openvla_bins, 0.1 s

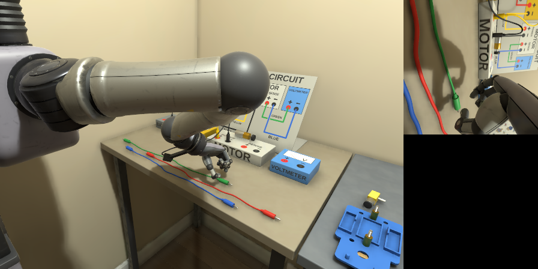R 65 117 687, 48 88 -3, 60 -30 74, 14, tips 14 21 91, 14 58 91, 5 36 62, -8 34 55. Base. Camera 404, 1 -92 -39

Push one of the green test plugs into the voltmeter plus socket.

128 132 129 128 129 128 43 128 128 128 128 128 128 128 128 128 128 128 128 128 128 128
